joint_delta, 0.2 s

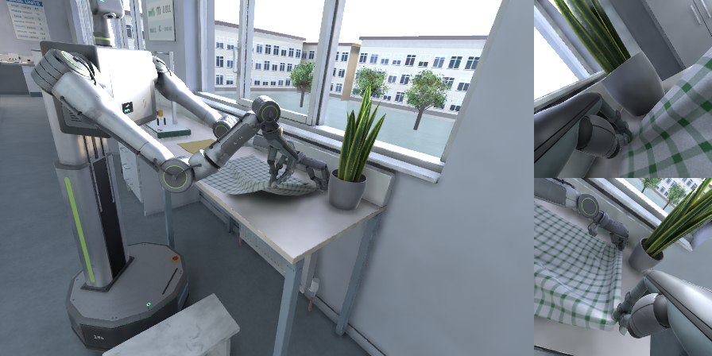R joints 50 11 88 26 -110 -13, 725 -174 1016, -17 -12 -98, 80 56 -21, 0, tips 12 54 146, 26 58 149, 5 68 149, -15 57 145, -33 60 130. L joints 55 5 33 36 -24 -29, 955 114 867, 43 -16 -89, -84 31 -45, 0, tips 19 -57 145, 27 -64 150, 6 -58 148, -15 -57 145, -33 -60 130. Torso joints 773. Camera 738 -1000 1380, -4 91 -41, 99 8 9

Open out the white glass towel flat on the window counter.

R494499501498504497500t510535481i496477489m501487495l500500500 L498500509488492512500t501492495i498504497m499495500r499487502l498489502
